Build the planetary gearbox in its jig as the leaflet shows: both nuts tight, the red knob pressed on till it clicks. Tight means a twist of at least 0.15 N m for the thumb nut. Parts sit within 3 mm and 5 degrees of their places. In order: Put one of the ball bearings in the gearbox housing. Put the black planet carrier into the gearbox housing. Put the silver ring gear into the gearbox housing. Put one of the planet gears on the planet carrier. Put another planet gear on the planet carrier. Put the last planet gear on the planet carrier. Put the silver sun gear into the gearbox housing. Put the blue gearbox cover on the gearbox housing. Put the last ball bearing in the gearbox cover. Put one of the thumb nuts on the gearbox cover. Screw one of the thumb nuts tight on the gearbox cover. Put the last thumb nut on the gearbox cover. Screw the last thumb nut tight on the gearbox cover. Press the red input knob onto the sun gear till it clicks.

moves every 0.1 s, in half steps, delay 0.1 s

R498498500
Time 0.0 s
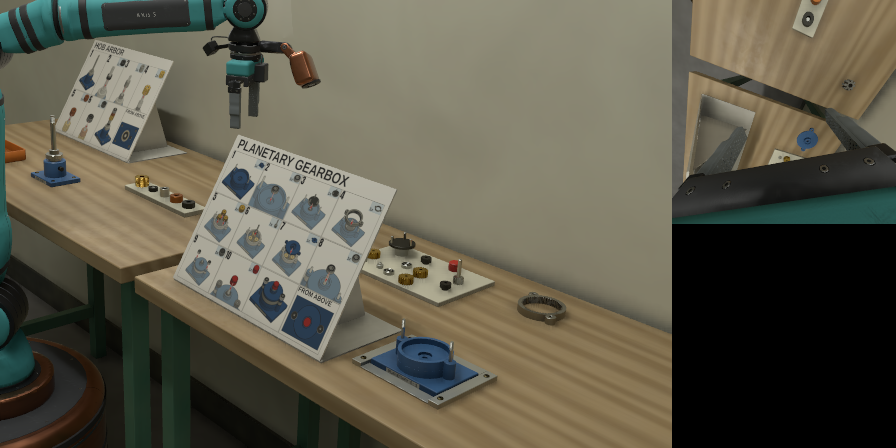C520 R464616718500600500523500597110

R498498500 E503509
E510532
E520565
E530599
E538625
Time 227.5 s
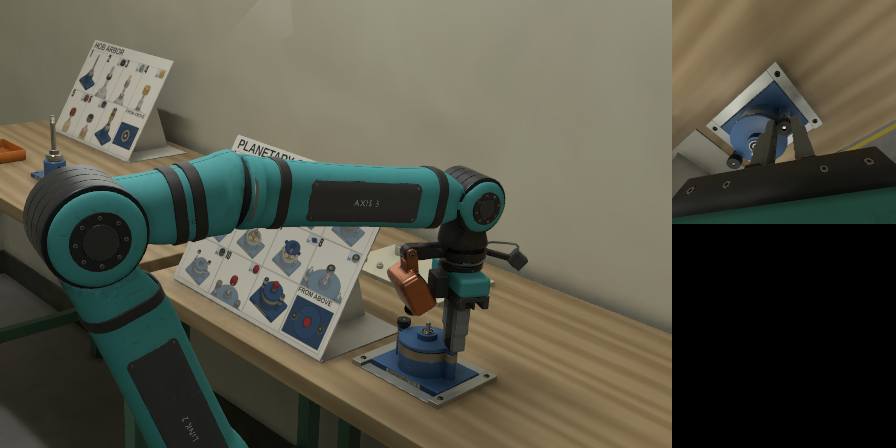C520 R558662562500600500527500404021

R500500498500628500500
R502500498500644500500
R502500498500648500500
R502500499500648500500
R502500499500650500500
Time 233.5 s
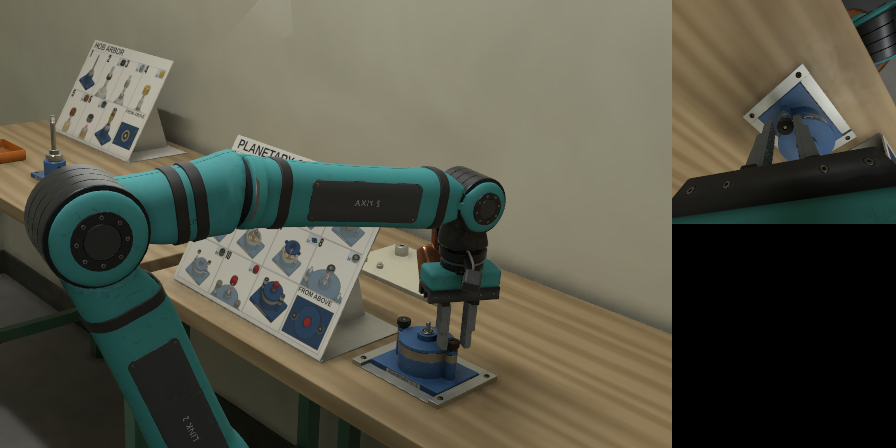C520 R558662562500600500406500465027

R500498500500350500500
R501498498500350500500
R502498499500350500500
R502500499500350500500
R500500500500376500500
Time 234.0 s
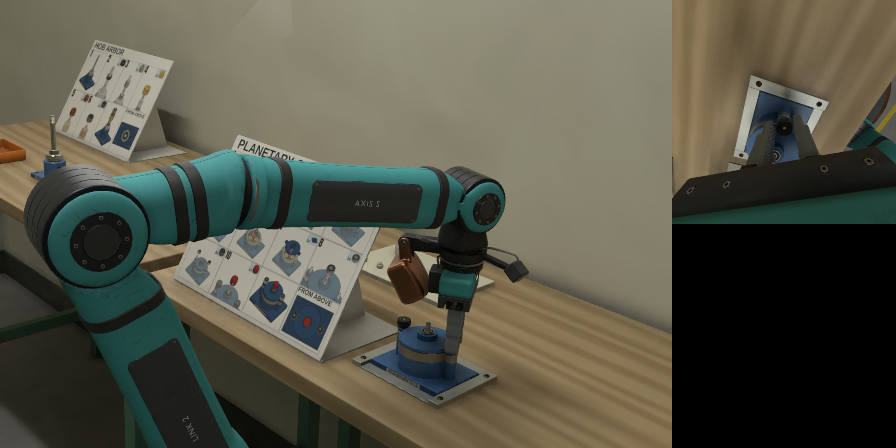C520 R558662562500600500483500401027

R500500498500420500500
R500498498
hold
hold
hold
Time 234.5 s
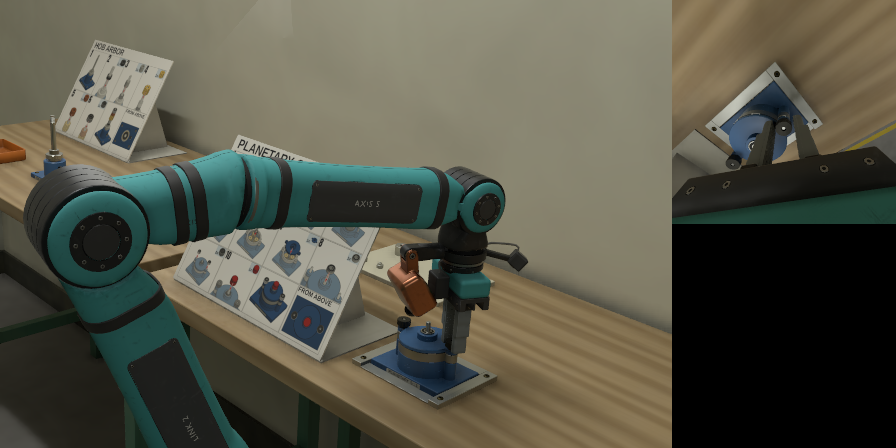C520 R558662562500600500529500404027

R501500498500500500486
hold
hold
hold
R501500498500508500500
R501500498500546500500
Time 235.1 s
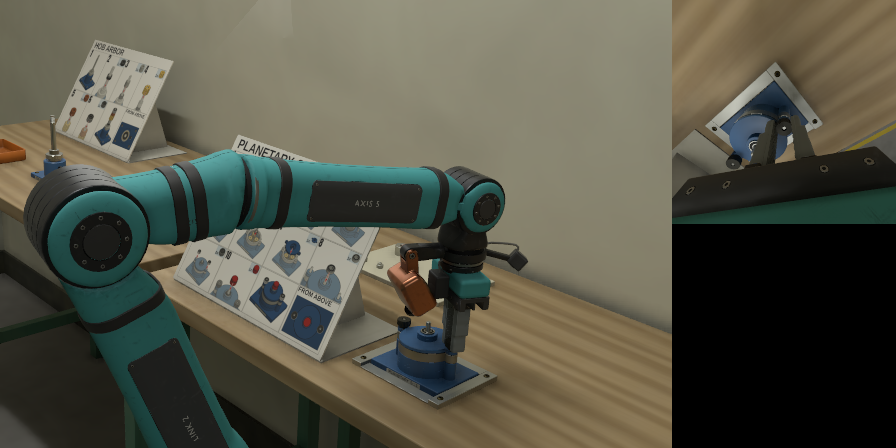C520 R558662562500600500529500404021

R501500498500592500500
R500500498500628500500
R500500498500642500500
R502500498500648500500
R502500499501648502500
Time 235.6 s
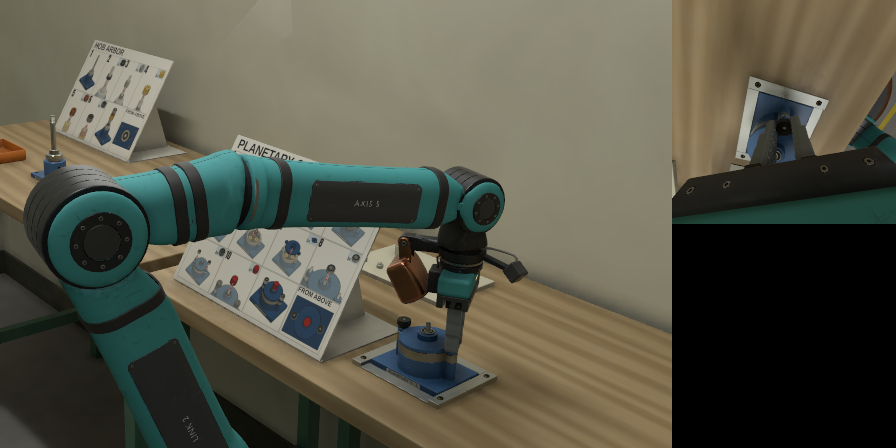C520 R558662562500600500461500408021

R502500499501650502500
R502500499500650500500
R502500501500650500500
R502500501501650498500
R502500500500650498500
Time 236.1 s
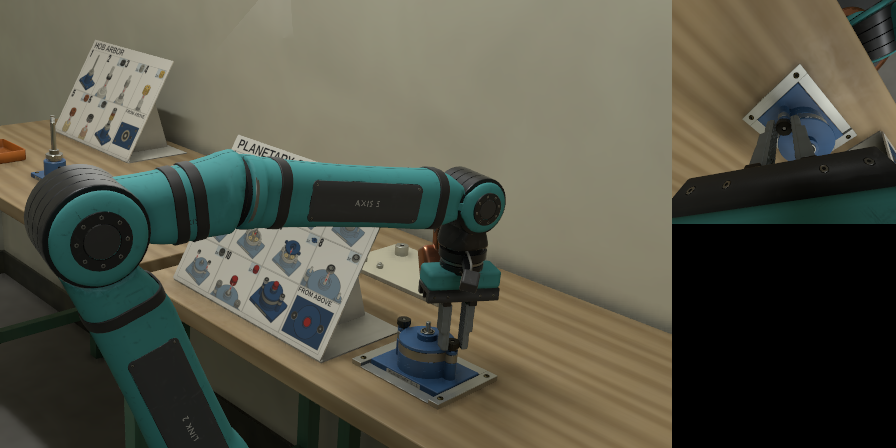C520 R557662561499600500401499488021

R504500500500650498500
R504500501500650498500
R504500500500650500500
R504500499500648500500
R506500500501648499500
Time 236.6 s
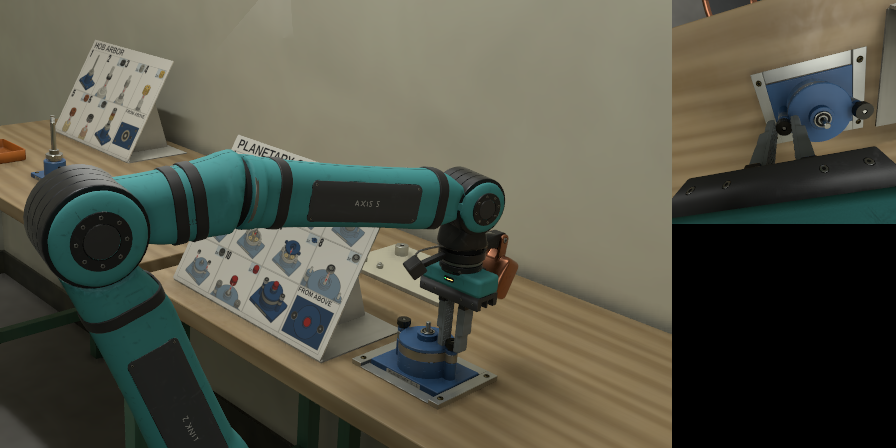C520 R557662562499600500440500580021

R504500500499650497500
R504500499499650497500
R504500498498650498500
R506500497500650500500
R506500498500650500500
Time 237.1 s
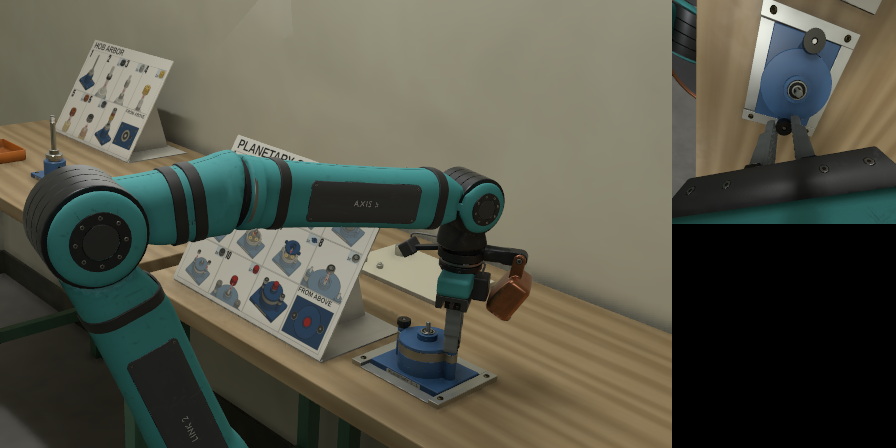C520 R557662562500600500539500592021

R505500497500650500500
R506500498497650500500
R504500498497650500504
R503500497498650499500
R503500497500650500500
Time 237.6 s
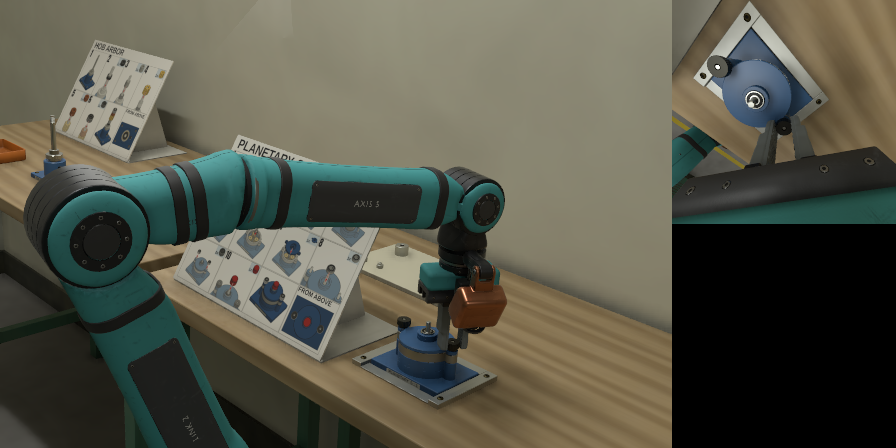C520 R557662562500600500599500512021

R504500496500648500500
R504498497500642500500
R503498497500602500500
R503498498500558500500
hold
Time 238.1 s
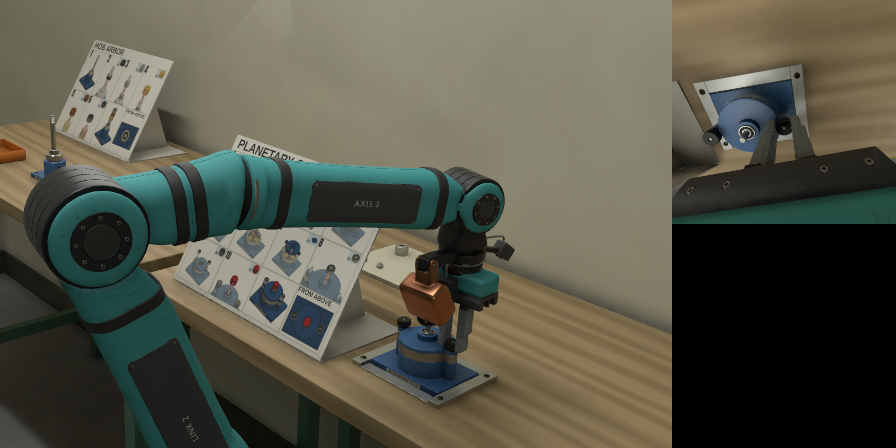C520 R558662562500600500569500428021

hold
hold
hold
R503498497500500500510
R503498497500500500506
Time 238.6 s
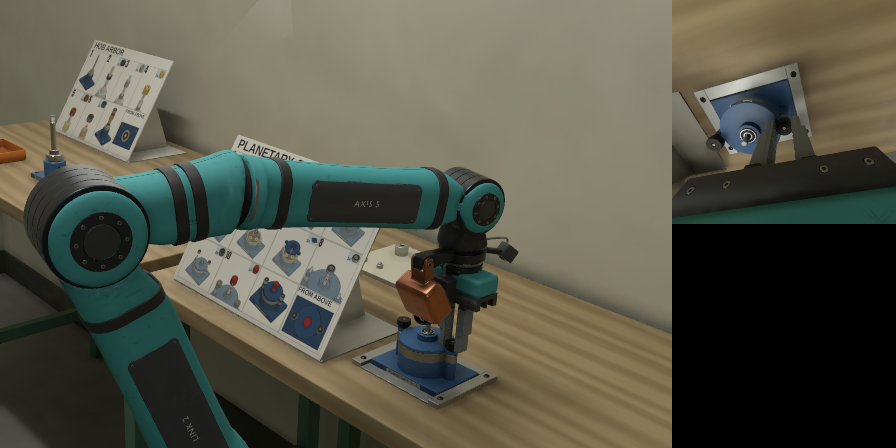C520 R558662562500600500565500424022

hold
hold
R500500500500474500500
R500500500500430500500
R501500499500388500500
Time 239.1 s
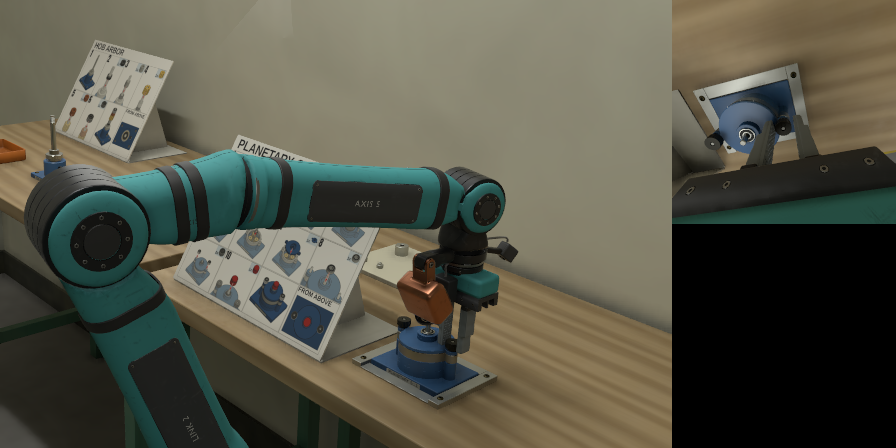C520 R558662562500600500569500428027

R501498499500364500500
R501498497500354500500
R499498498500352500500
R500500498500350500500
R500500498500350500500
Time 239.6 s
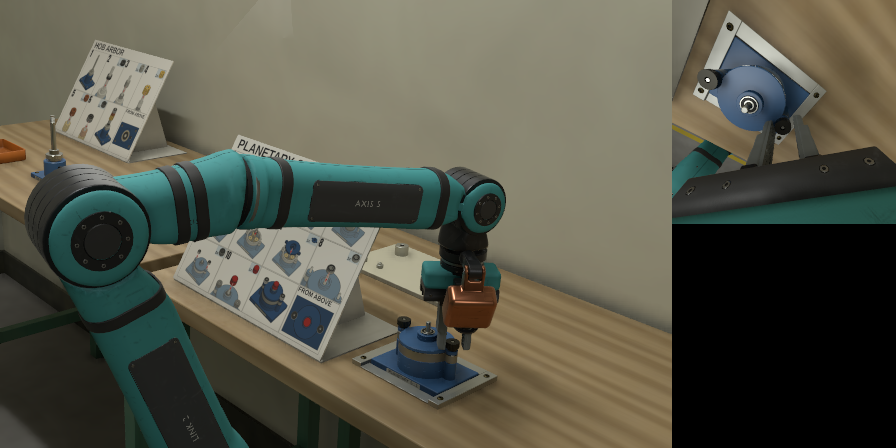C520 R558662562500600500599500514027

R500500498500350500500
R501498498500352500500
R501498498501352498500
R502498499502352499500
R502498499502352499500
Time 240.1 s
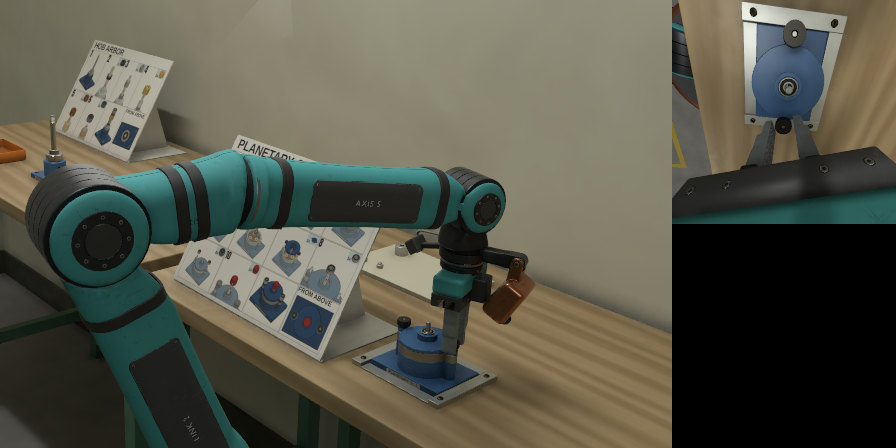C520 R558662562500600500537500593027

R500498500500350500500
R500500498500350500500
R500500498500350500500
R501500498500352500500
R501498498500352500500
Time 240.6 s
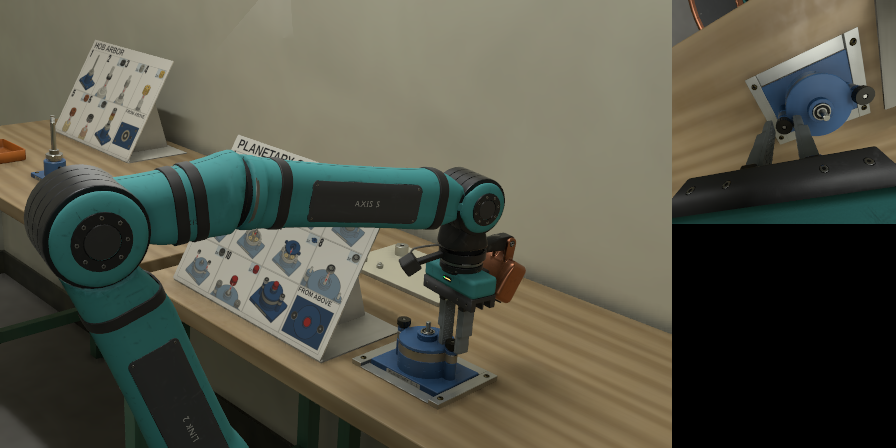C520 R558663562500600500438500579027

R501498499500352500500
R502498499501352502500
R501498497501350502500
R502500498500350502500
R500500498500350500500
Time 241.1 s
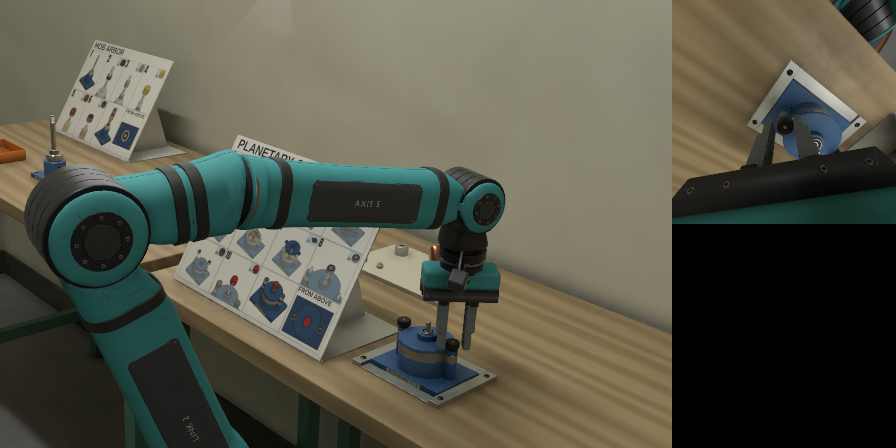C520 R558662562500600500401500487027

R500500500500352500500
R500498500500352500500
R501498498500352500500
R502498499500350500500
R501498497500350500500
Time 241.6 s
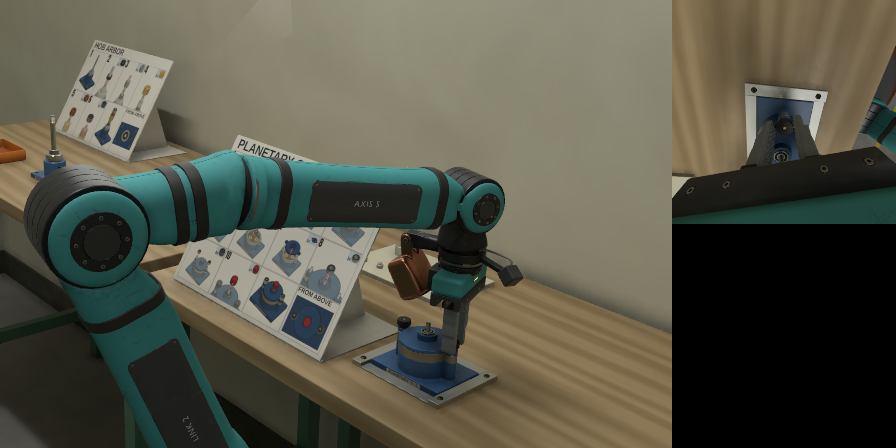C520 R558662562500600500462500408027

R501500498500376500500
R500500498500420500500
hold
hold
hold
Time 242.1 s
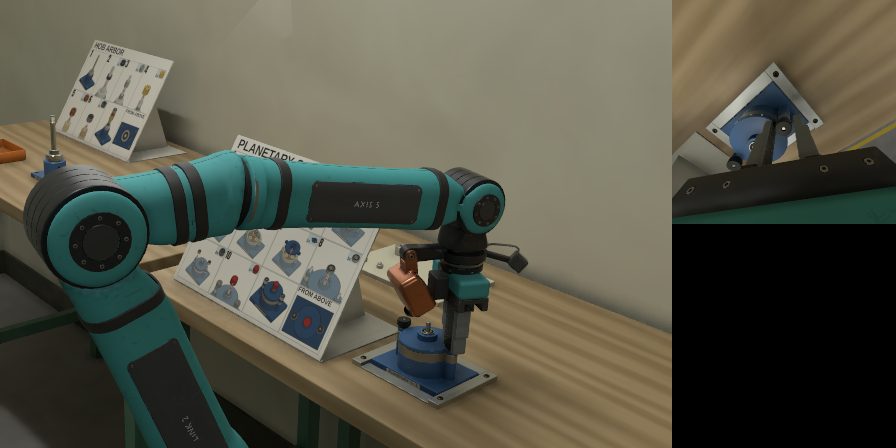C520 R558663562500600500527500404027

hold
R502498499500500500486
hold
hold
hold
R502498499500508500500
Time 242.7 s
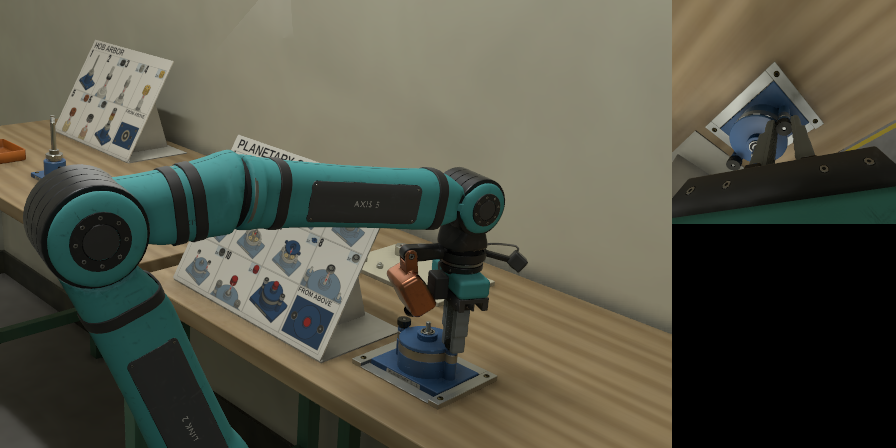C520 R558663562500600500527500404021

R502498499500546500500
R502498499500590500500
R500498498500624500500
R500498498500638500500
R502498498500642500500
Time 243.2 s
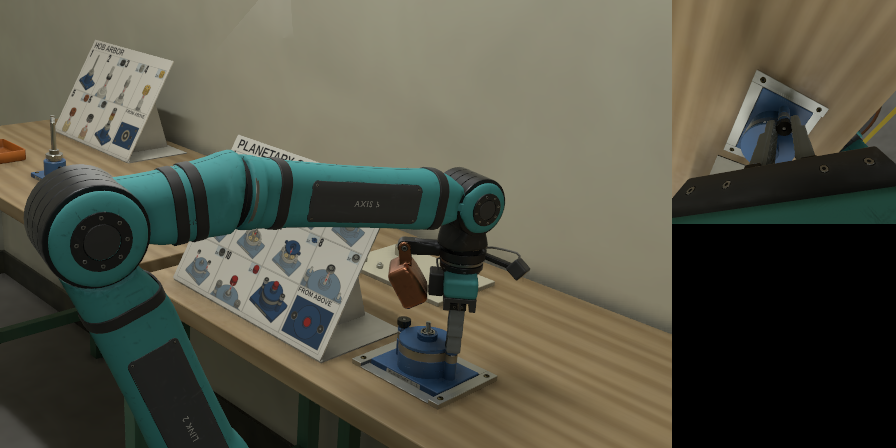C520 R558663562500600500480500402021

R502498499500644500500
R502498499500644500500
R503498500500644500500
R502498501501644498500
R502498501501644498500
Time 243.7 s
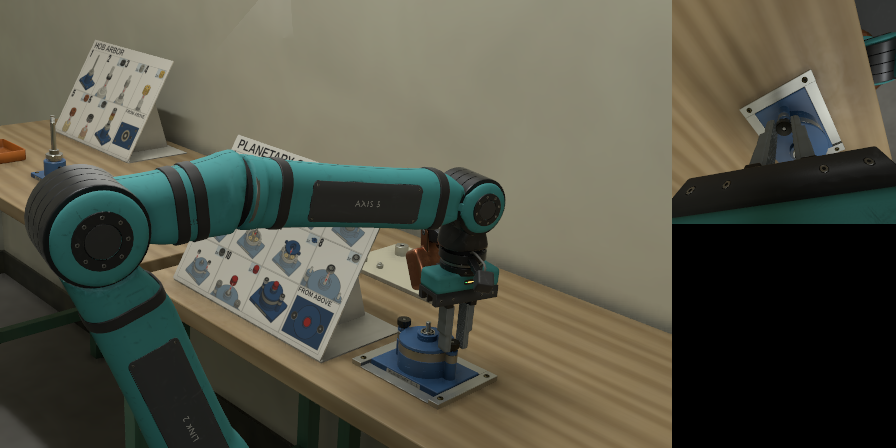C520 R557663561500600499407499464021

R502498501501646498500
R504498500502646498500
R504498499502646498500
R504498501501644497500
R504498500500644500500
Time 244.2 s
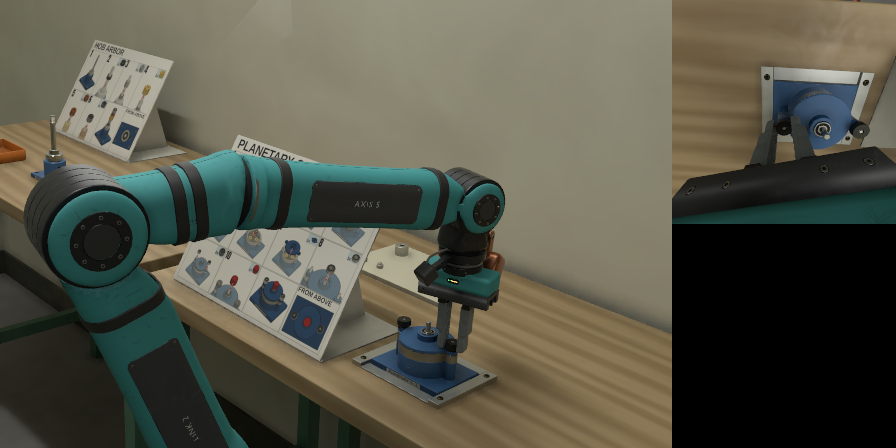C520 R557663562499600500420500560021

R504498499500644500500
R504498498500646500500
R503498499498646499500
R502498498498646500500
R500498498498646500500
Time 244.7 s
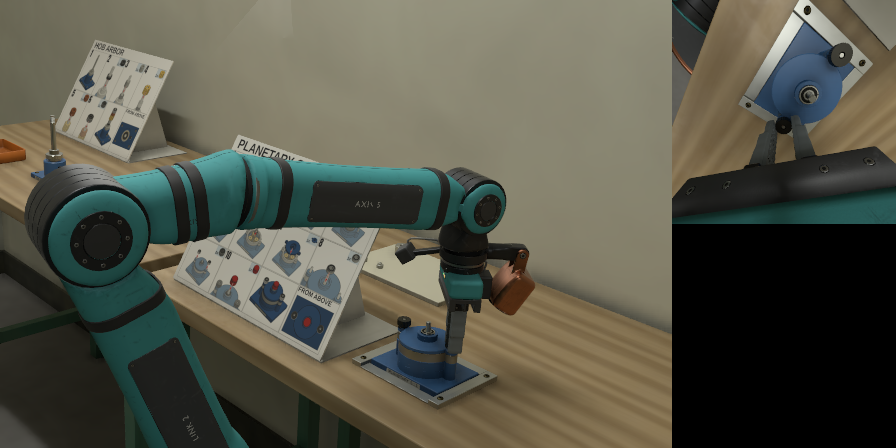C520 R558663562500600500508500600021

R500500500500646500500
R500500500500646500500
R500500500500644500500
R503500500500646500500
R503500499500646500500
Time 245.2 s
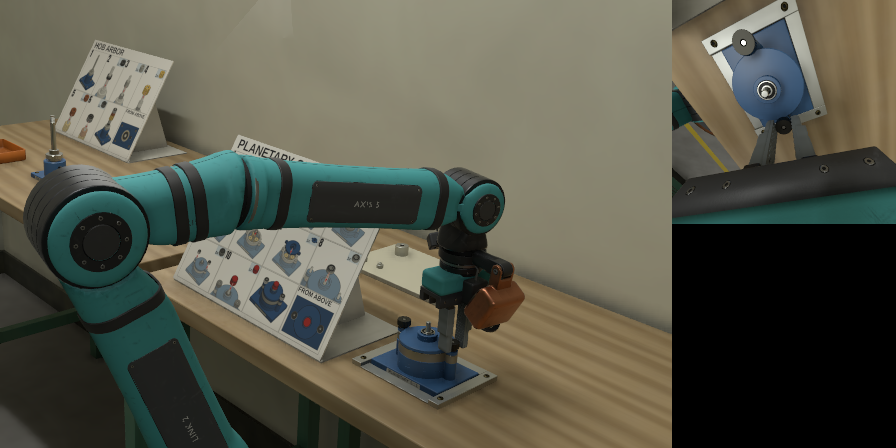C520 R557663562500600500589500546021

R502500501500638500500
R502500500500602500500
hold
hold
hold
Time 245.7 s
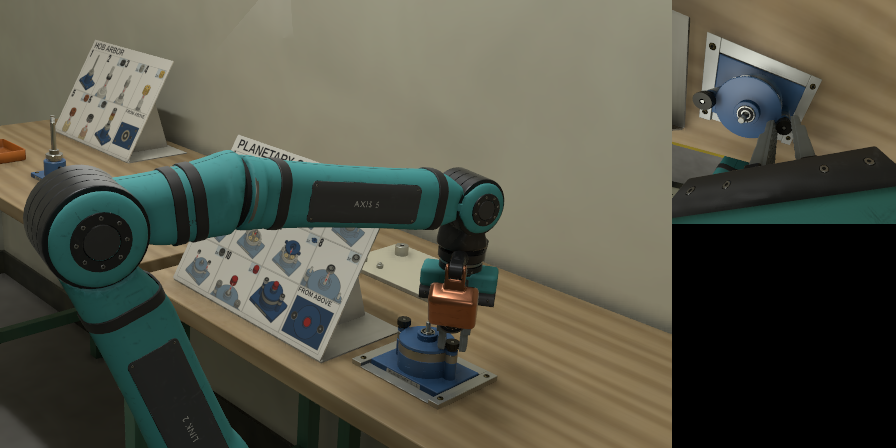C520 R557663562500600500597500475021

hold
hold
R504498499500502500519
hold
hold
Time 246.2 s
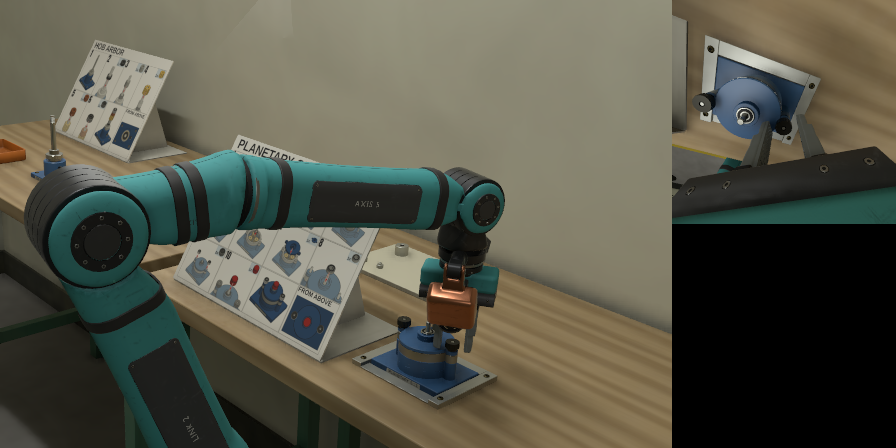C520 R558663562500600500596500474040

hold
R499500498
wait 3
R501478498
R502458499
R501440504502498499500
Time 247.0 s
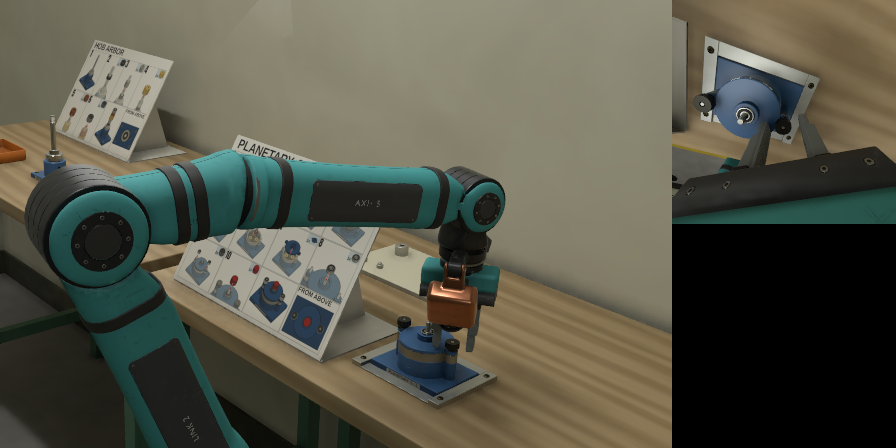C520 R558661562500600500596500473040

R501434512503496497500
R507442540507492494500
R511454572510486489500
R517472607512478484500
R521482631516472480500
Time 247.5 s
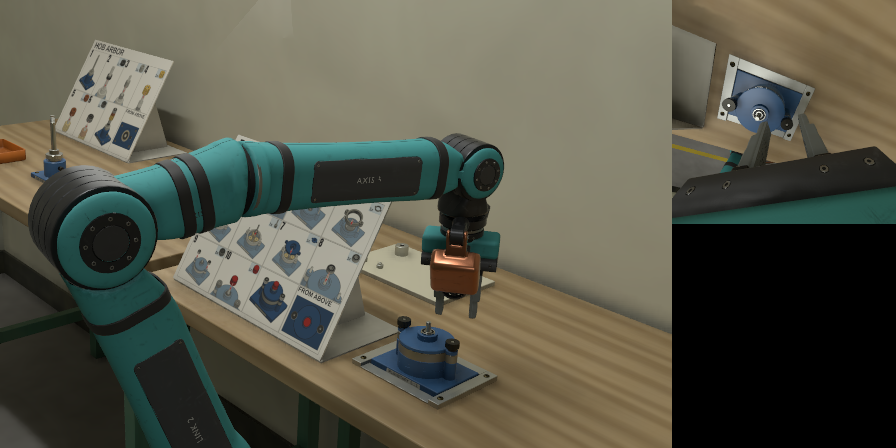C520 R559650569504600503598497478040

R522490645520470478500
R523492650521470478500
R523492650520470479500
R521494651517468483500
R521494649513468485500
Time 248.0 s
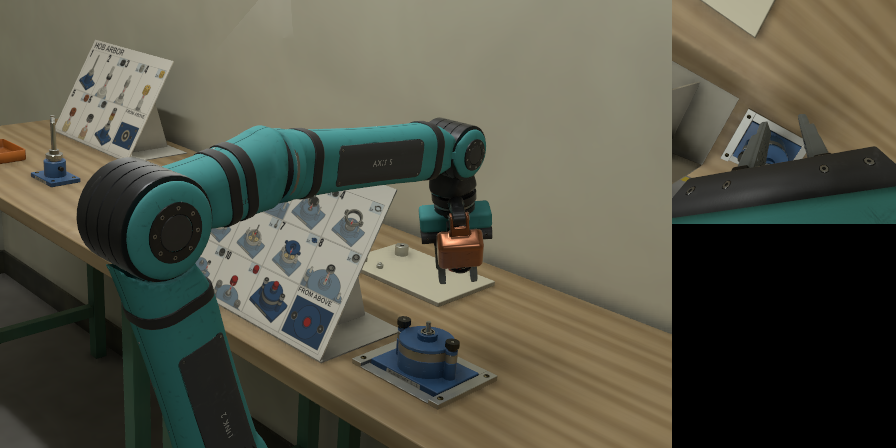C520 R563648598516597516599484497040

R521498648508470490500
R523502647504470494500
R523508646500470498500
R522516643494470501500
R520522641489470504500
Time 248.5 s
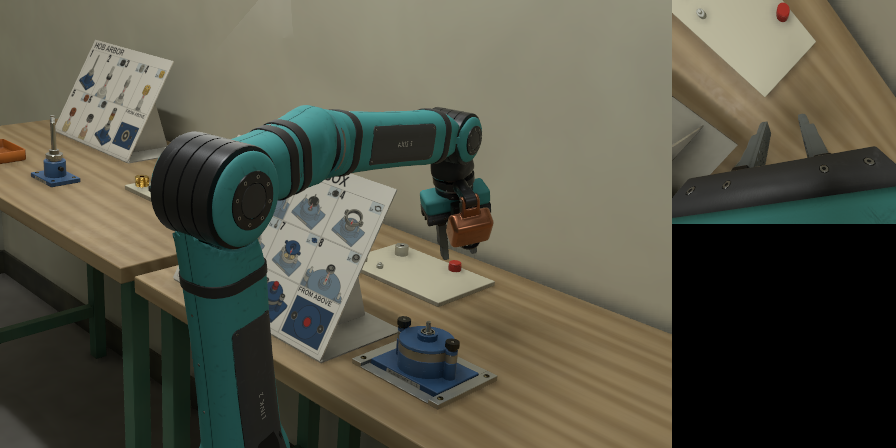C520 R568649628517596523596479518040

R519530637482472509500
R520534633479472511500
R519538631477472514500
R518540629476472513500
R517540625478474513500
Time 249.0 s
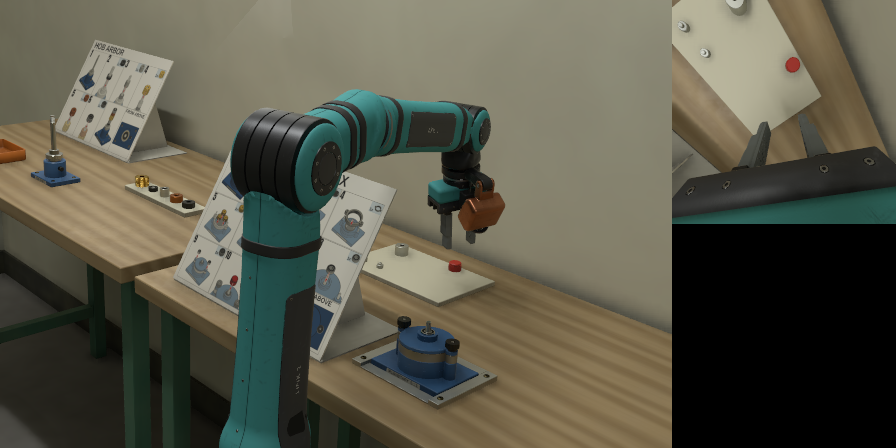C520 R572655655507599512592489539040

R514542616479476513500
R510548583485484508500
R504550548491490504500
R502538517
hold
